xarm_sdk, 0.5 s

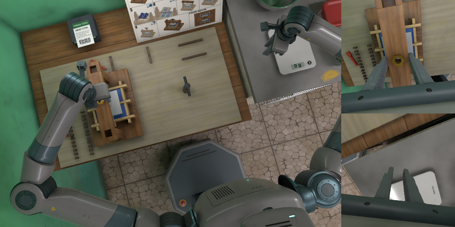R 594 -338 165, 0 0 -100, 84 -54 0, 24. L 575 369 224, 0 0 -100, -5 -100 0, 52. Base. Camera 358 157 1199, 9 -3 -100, -29 -96 0
right.set_servo_cartesian([593.7, -337.8, 165.3, 179.9, 0.1, 57.7])
right.set_gripper_position(161)
left.set_servo_cartesian([574.8, 368.6, 224.4, -179.9, -0.3, -3.1])
left.set_gripper_position(344)
base.move(0.0, 0.0, 0.0)

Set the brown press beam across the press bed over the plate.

right.set_servo_cartesian([593.7, -338.0, 165.2, 180.0, 0.1, 57.7])
left.set_servo_cartesian([574.8, 368.6, 211.3, -179.9, -0.3, -3.1])
left.set_gripper_position(277)
